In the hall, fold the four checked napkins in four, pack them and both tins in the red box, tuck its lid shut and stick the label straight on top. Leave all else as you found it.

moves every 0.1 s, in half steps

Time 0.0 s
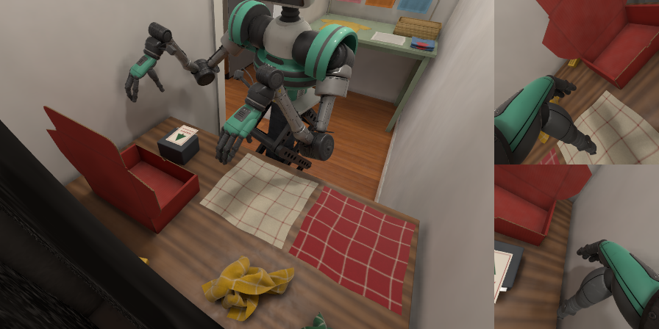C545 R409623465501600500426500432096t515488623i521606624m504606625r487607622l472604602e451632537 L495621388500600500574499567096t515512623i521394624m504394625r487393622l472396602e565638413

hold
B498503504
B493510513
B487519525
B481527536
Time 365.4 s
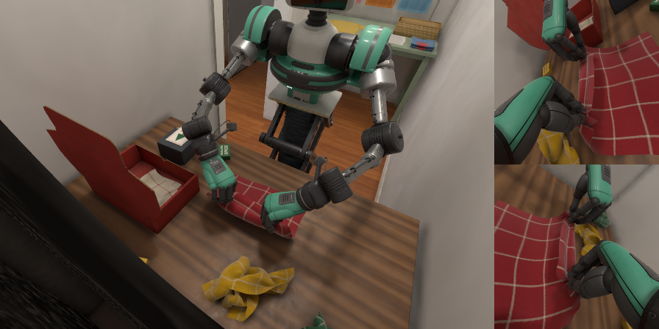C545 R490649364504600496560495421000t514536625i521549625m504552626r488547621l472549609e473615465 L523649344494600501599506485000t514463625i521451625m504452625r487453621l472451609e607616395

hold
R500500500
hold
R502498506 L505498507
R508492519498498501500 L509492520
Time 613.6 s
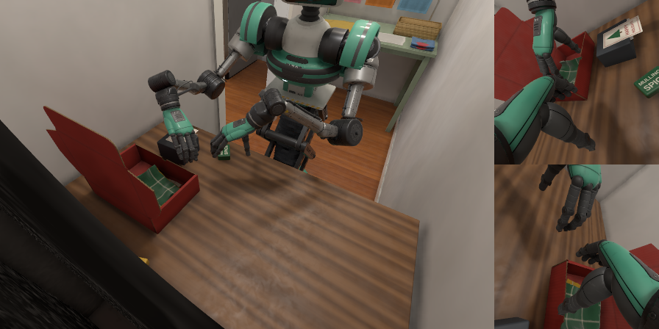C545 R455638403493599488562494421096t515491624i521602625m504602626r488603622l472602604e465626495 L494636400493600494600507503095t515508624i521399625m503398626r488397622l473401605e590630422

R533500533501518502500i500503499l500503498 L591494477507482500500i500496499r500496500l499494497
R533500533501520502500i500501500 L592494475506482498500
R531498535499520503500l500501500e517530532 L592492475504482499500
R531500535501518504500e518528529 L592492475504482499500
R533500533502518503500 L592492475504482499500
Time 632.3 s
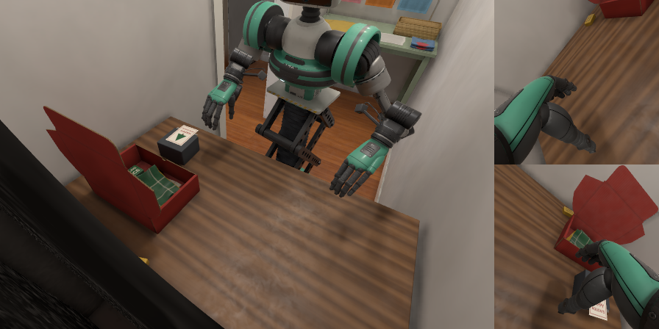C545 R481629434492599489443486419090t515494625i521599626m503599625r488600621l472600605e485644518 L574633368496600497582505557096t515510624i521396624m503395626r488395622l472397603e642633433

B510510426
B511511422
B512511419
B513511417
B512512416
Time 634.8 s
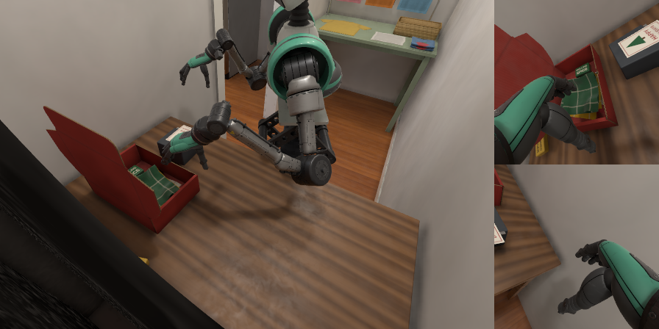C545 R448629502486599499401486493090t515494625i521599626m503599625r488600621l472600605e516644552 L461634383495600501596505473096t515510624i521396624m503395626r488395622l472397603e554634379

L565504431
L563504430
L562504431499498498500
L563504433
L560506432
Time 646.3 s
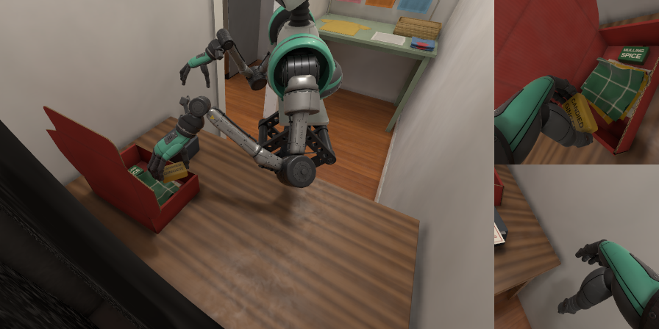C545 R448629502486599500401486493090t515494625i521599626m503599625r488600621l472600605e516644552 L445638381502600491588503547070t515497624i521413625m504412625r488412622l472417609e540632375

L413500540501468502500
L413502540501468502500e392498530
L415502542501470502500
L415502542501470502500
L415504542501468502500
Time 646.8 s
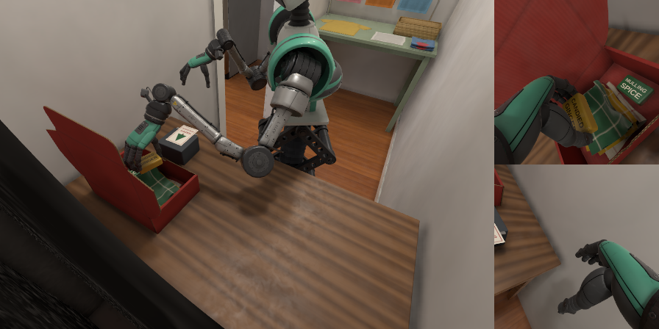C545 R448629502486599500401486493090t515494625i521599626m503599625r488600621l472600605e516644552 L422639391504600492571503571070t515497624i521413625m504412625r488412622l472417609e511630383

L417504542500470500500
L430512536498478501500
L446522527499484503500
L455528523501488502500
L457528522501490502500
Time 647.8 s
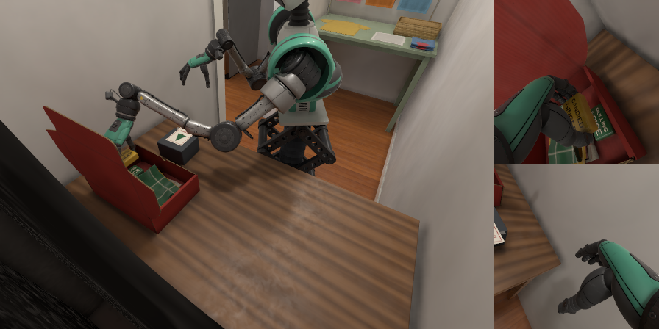C545 R448629502486599499401486493090t515494625i521599626m503599625r488600621l472600605e516644552 L399648403506600492551503586070t514497624i521413625m504412625r488412622l472417609e488624405

hold
hold
hold
L498514501
L498528501
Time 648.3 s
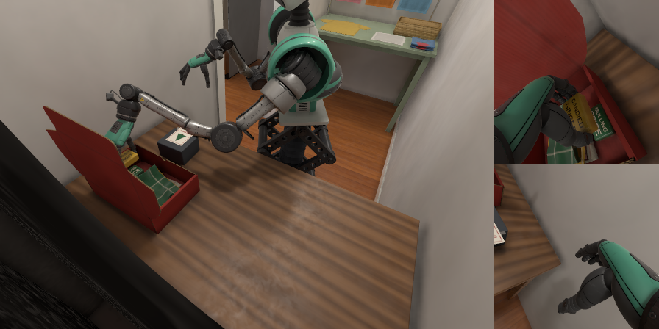C545 R448629502486599499401486493090t515494625i521599626m503599625r488600621l472600605e517644552 L399650403506600492551503586070t514497624i521413625m504412625r488412622l472417609e488624405

L498536501
L498534501
L498534501
L499532503
L499524503
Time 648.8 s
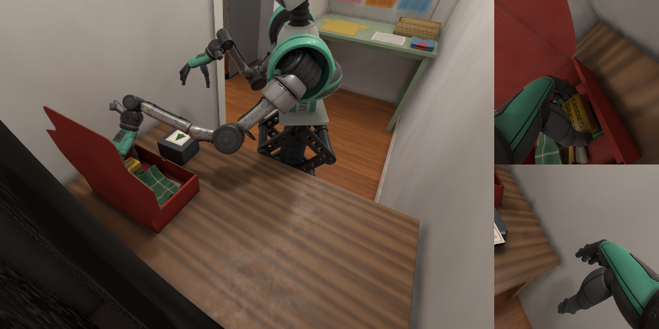C545 R448629502486599499401486493090t515494625i521599626m503599625r488600621l472600605e517644552 L398659403506600492551503586070t514497624i521413625m504412625r488412622l472417609e490627406

L500516500t501478499m500507500
L500512500
L500510500
L500510500
L502510499
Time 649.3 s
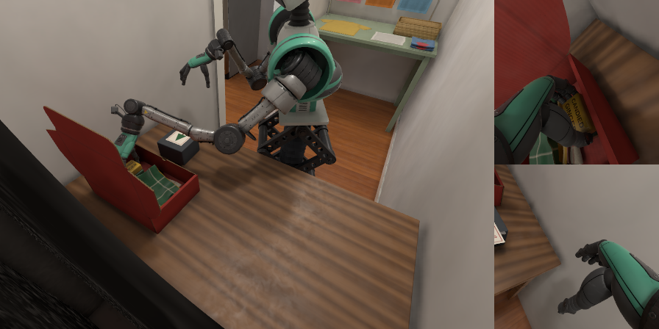C545 R448629502486599499401486493090t515494625i521599626m503599625r488600621l472600605e517644552 L398663403506600492551503586070t515497624i521413625m504412626r488412622l472417609e490628407

hold
L500500500
L500500500
hold
Lt500483500i499510500m500505500
Lt500494500i500503500m500502500r500501500
Lt500501500i500499500m500499500r500499500
Lt500501500i500499500r500498500l500498500
Lt500501500i500498500m500498500r500498500l500497500
Lt500502500i500498500m500497500r500497500l500497500
Lt500505500i500493500m500493500r500493500l501497500
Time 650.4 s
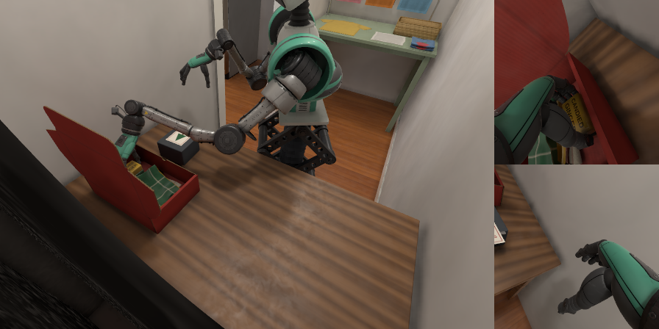C545 R448629502486599499401486493090t515494625i521599626m503599625r488600621l472600605e517644552 L398663403506600492551503586077t515501624i521410625m504409626r488409622l472413609e490628407

Lt500507500i500491500m500491500r500491500l501491498
Lt500504500i500493500r500493500l500491497
Lt500501500l499491497
hold
Ll499495498
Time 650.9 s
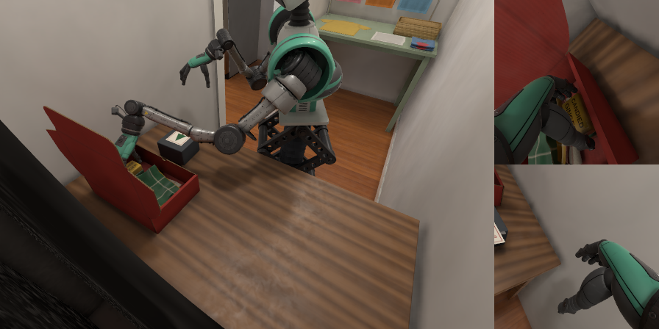C545 R448629502486599499401486493090t515494625i521599626m503599625r488600621l472600605e517644552 L398663403506600492551503586090t515506624i521401625m504401626r488401622l472403606e490628407

hold
hold
hold
hold
L500486500
L500470500
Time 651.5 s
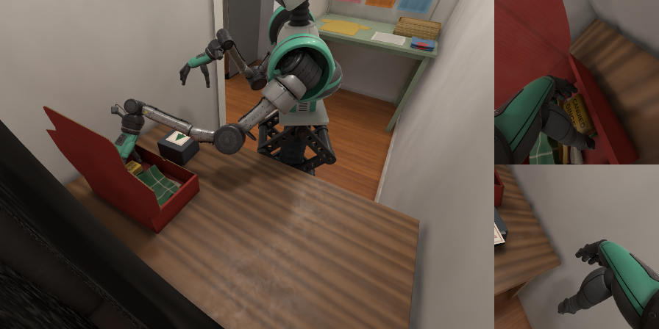C545 R448629502486599499401486493090t515494625i521599626m503599625r488600621l472600605e517644552 L398661403506600492551504586090t515506624i521401625m504401626r488401622l472401605e490628407

L500462500
L503462501
L503458501
L504454499e492486488
L507452500
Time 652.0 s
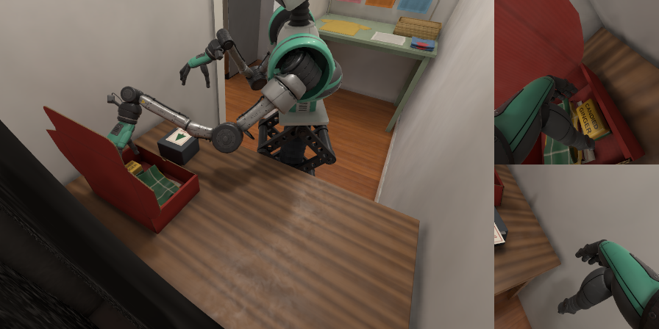C545 R448629502486599499401486493090t515494625i521599626m503599625r488600621l472600605e517644552 L399650403506600492551504586090t515506624i521401625m504401626r488401622l472401605e489625405

L507452500
L506452501
L510454500501500502500
L524464503503512505500
L539474507506524508500
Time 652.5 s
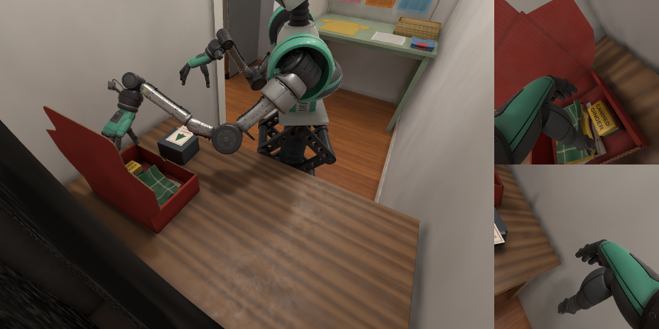C545 R448629502486599499401486493090t515494625i521599626m503599625r488600621l472600605e516644552 L402639404503600494556504583090t515506624i521401625m504401626r488401622l472401605e489624402

L547480509508530509500
L550478509510532510500
L548480510510532510500
L547480509508532512500
L547480509508532512500
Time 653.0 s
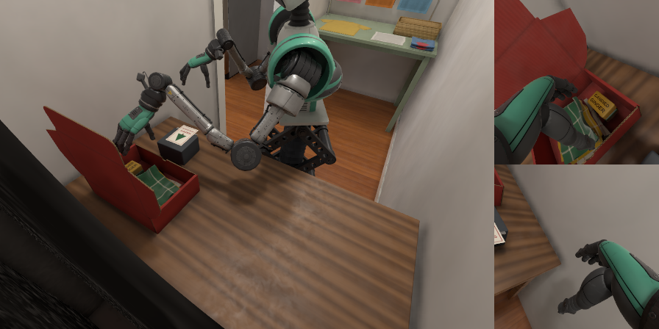C545 R448629502486599499401486493090t515494625i521599626m503599625r488600621l472600605e516644552 L415634406492600502577505564090t515506624i521401625m504401626r488401622l472401605e503631392

L547480509510532510500e556512464
L548480510510530510500
L547478509510530510500
L547480509510532510500
L546480510510532510500
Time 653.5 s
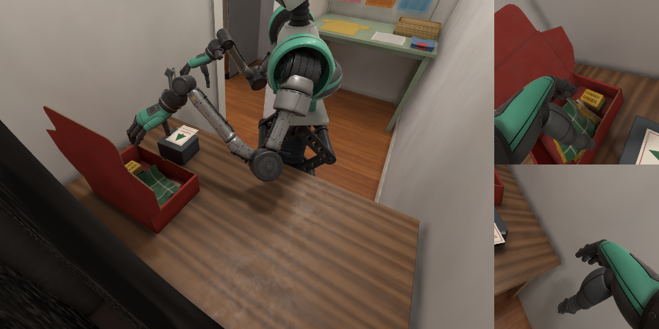C545 R448629502486599499401486493090t515494625i521599626m503599625r488600621l472600605e517644552 L427629409484598514591510540090t515506624i521401625m504401626r488401622l472401605e518635384

L547480509508532512500
L544480508508528512500
L528488505505518507500
hold
hold
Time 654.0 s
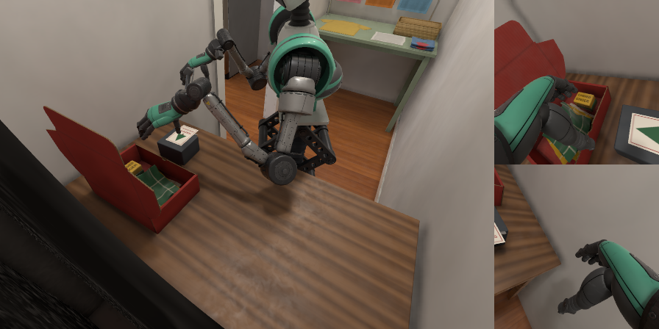C545 R448629502486599499401486493090t515494625i521599626m503599625r488600621l472600605e517644552 L434625411480596521596514524090t515506624i521401625m504401626r488401622l472401605e528637383

L498502501502500499500
L500500500
hold
hold
hold
B500500502
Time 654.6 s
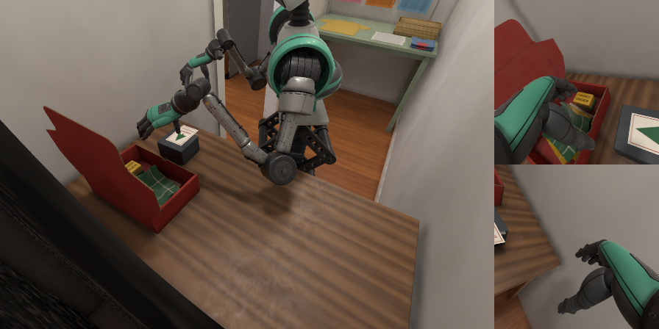C545 R448629502486599499401486493090t515494625i521599626m503599625r488600621l472600605e517644552 L434625411481596522596514524090t515506624i521401625m504401626r488401622l472401605e528637383

B500499508
B500499517
B499498526
B499497535
B499496544
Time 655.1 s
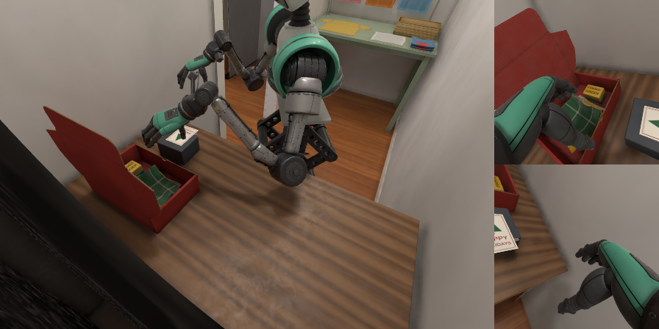C545 R447629493486599498402486484090t515494625i521599626m503599625r488600621l472600605e512644550 L441625401479596520593514533090t515506624i521401625m504401626r488401622l472401605e536637382

B500496553
B499495560
B499494566
B499494572
B499494576
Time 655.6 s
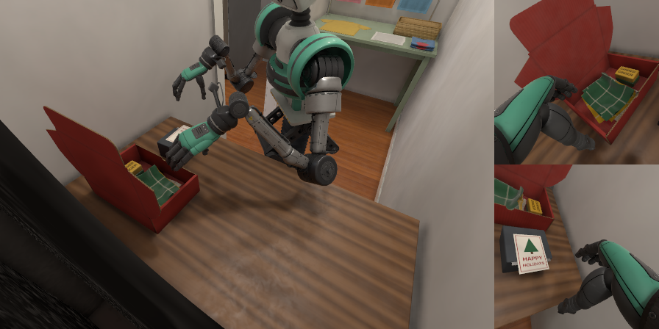C545 R448629470487599495409486461090t515494625i521599626m503599625r488600621l472600605e498644541 L464625380475596514583514554090t515506624i521401625m504401626r488401622l472401605e559637383

B499494580
B499493582
B499493584
B499493584
B499493583
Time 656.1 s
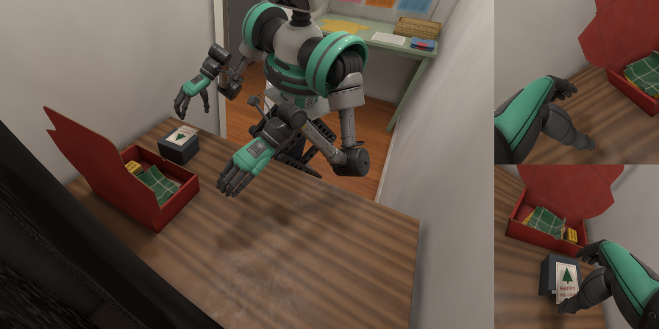C545 R457629442489599491425486436090t515494625i521599626m503599625r488600621l472600605e484644524 L499625360471596506563514576090t515506624i521401625m504401626r488401622l472401605e589637392

B499493581
B499493579
B499494575
B499495569
B499495563
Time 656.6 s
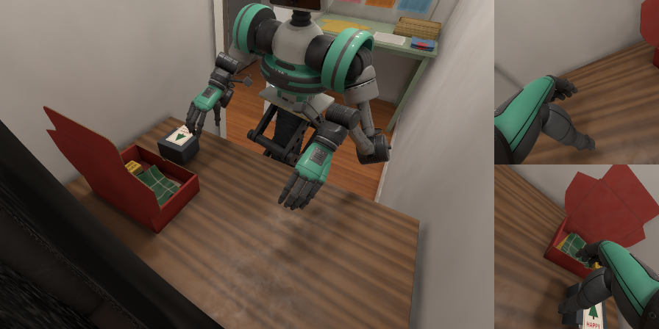C545 R472629420492599489445486418090t515494625i521599626m503599625r488600621l472600605e475644506 L535625353471596498540514591090t515506624i521401625m504401626r488401622l472401605e613637408

B499495556
B499496549
B499497541
B499497532
B500498522
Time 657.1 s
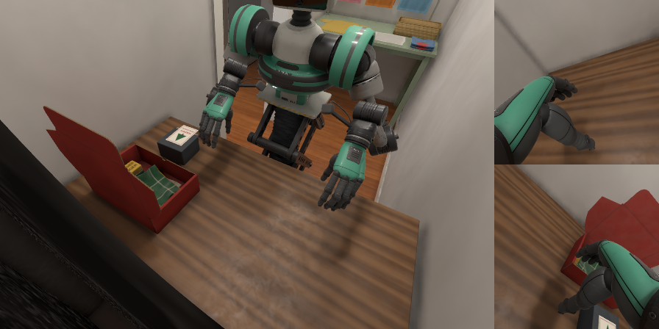C545 R483629409494599488458486410090t515494625i521599626m503599625r488600621l472600605e473644494 L555625353471596494525514596090t515506624i521401625m504401626r488401622l472401605e625637421

B500499513
B501497505
B505487500
B511473499
B516462500
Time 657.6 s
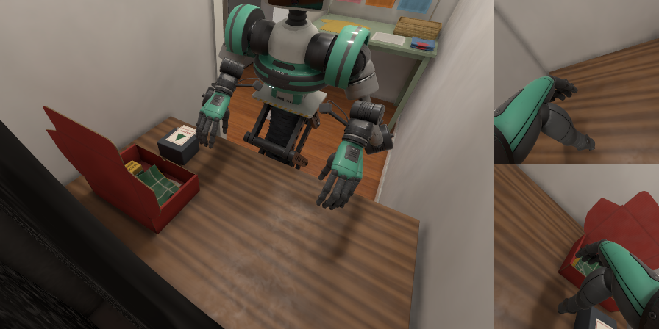C545 R478629410493599488460486410090t515494625i521599626m503599625r488600621l472600605e467644493 L551626354471595493524514596090t515506624i521401625m504401626r488401622l472401605e621637424

B517459500
B515465499
B509479499
hold
hold
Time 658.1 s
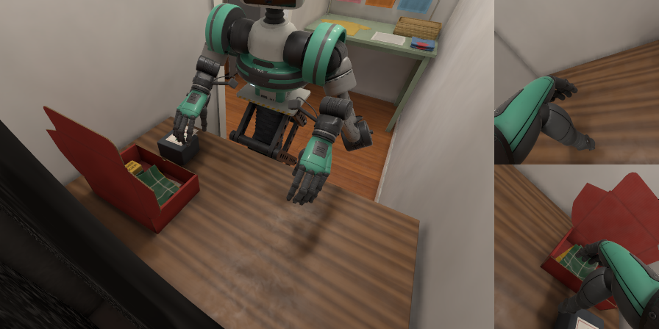C545 R463629412494599487459486410090t515494625i521599626m503599625r488600621l472600605e451644496 L536625356472596493524514596090t515506624i521401625m504401626r488401622l472401605e605637426

hold
hold
hold
hold
hold
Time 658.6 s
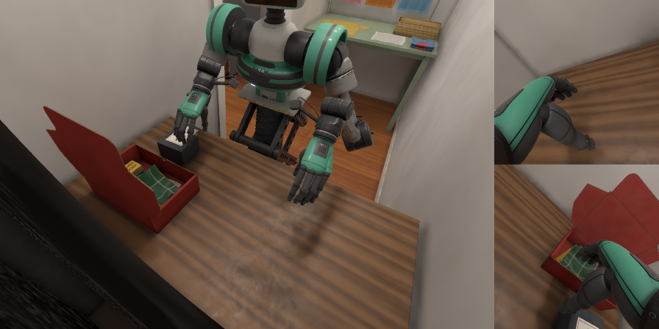C545 R462629412494599487459486410090t515494625i521599626m503599625r488600621l472600605e451644496 L536625356472596493524514596090t515506624i521401625m504401626r488401622l472401605e605637426

hold
R501494502 L501494502
R498480501e513486501 L498478501e498482501
R498462501e522468504 L498460501e498464504
R501446502498500501500e522454504 L501446502498500501500e498450504
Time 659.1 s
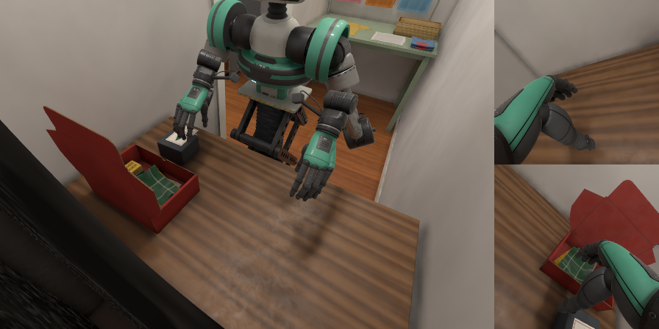C545 R463623412494599487459486410090t515494625i521599626m503599625r488600621l472600605e454641495 L536619356472596493524514596090t515506624i521401625m504401626r488401622l472401605e605633426

R502444503e519454499 L502446503e498452501
R500450500e519456499 L500452500e497454499
R499460498e517458503 L499460498e497456502
R499468498e517462510 L499468498e498460508
R500480500502500499500e519468516 L500480500e500466514
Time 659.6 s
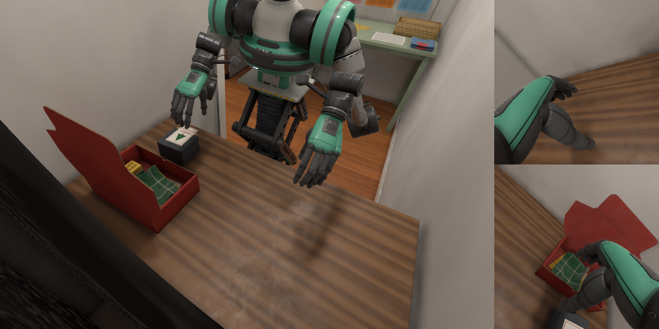C545 R463611412494599487459486410090t515494625i521599626m503599625r488600621l472600605e458629496 L536608356471595493524514596090t515506624i521401625m504401626r488401622l472401605e604622426

R500494500e513484513 L500494500502500499500
Re506498505
hold
hold
hold
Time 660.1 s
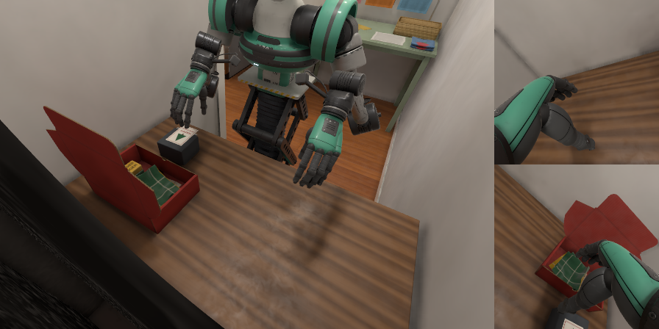C545 R463612412494599488459486410090t515494625i521599626m503599625r488600621l472600605e460627497 L536608356472596494524513596090t515506624i521401625m504401626r488401622l472401605e604619428

R472502502492510491500e476500519 L479506490502504511500
R442508504485520481500e455498541 L455514480507506522500
R425512503484524477500e458498548 L441520475511508526500
R425512500484526477500e483502543 L441522475511508526500
R429512503483526478500e503508537 L443522474510508525500
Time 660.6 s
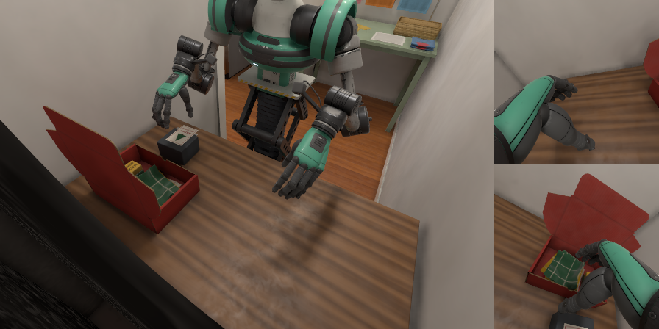C545 R448614412508597476441485421090t515494625i521599626m503599625r488600621l472600605e453627506 L523613351454589504528511595090t515506624i521401625m504401626r488401622l472401605e597622427

R432510503483524478500 L446522474510506525500
R432510503483524478500 L446522474511506526500
R431512501483526478500 L444522475511508526500
R429514503483526478500 L443524474510508525500
R429514503483526478500 L443524474510506525500
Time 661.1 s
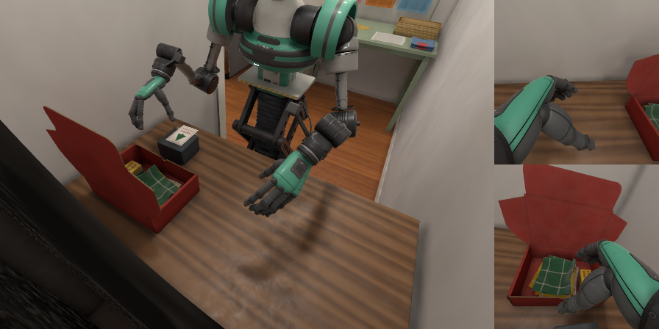C545 R430617411520588458422488439090t515494625i521599626m503599625r488600621l472600605e457630512 L507618345436575516533508594090t515506624i521401625m504401626r488401622l472401605e587623425

R431512501483526478500e505504511 L444524475511506526500
R433512502484524480500e489498520 L445524477511506526500
R442512501480524485500e498502521 L449520482509504523500
R451510500477526491500e517508518 L453518491509502520500
R458510499477526494500e519508516 L456518496510502518500
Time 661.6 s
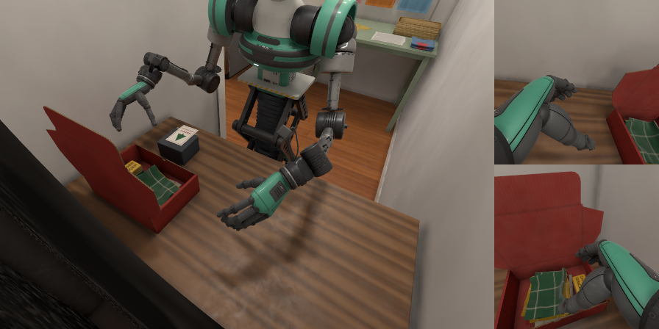C545 R414620411520576438409491460090t515494625i521599626m503599625r488600621l472600605e458631516 L493623341423558526536506593090t515506624i521401625m504401626r488401622l472401605e576624423

R460508498477524494500e509504520 L458516495510502518500
R460510498477524494500e515504514 L455518494510502518500
R460510498477524494500e517506510 L453516496508500519500e473496496
R459510497477524494500e511504509 L455516494508500519500e484492491
R460510498475524493500e506502508 L457518493510502518500e488490486
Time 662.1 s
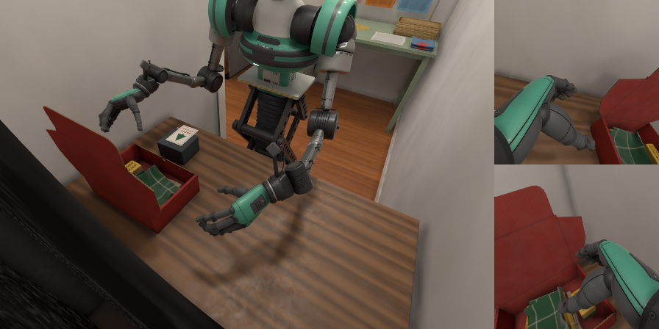C545 R403622409509560420402491483090t515494625i521599626m503599625r488600621l472600605e461632519 L481627340415542532537504593090t515506624i521401625m504401626r488401622l472401605e569622422

R460510498475524493500e508502504 L457516493510502518500e486486483
R461510496477524494500e511502498 L456516496510502518500e481486484
R461510496477526494500e510502490 L456518496510500518500e477484484
R461510496477526494500e514504485 L455518494510500518500e471482483
R461510496475524493500e517504479 L455518494510502518500e466478482
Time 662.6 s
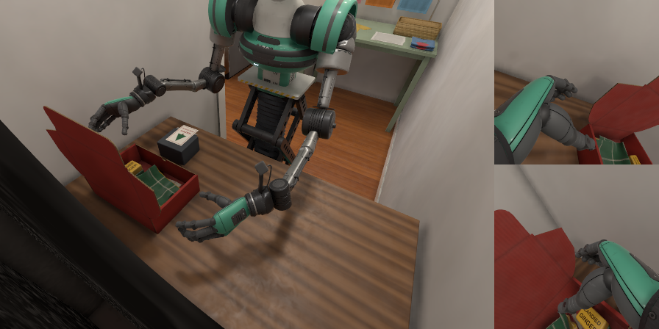C545 R392624408493541409400496506090t515494625i521599626m503599625r488600621l472600605e463632519 L469631338410525537538502592090t515506624i521401625m504401626r488401622l472401605e563618417

R462510494478522493500e513502477 L454516497510502518500e458476485
R466508489487514495500e492496481 L454510510507500510500
R471506483e472490490 L451502524
R473502482e459488494 L451500531
R473504482e466488489 L451500531
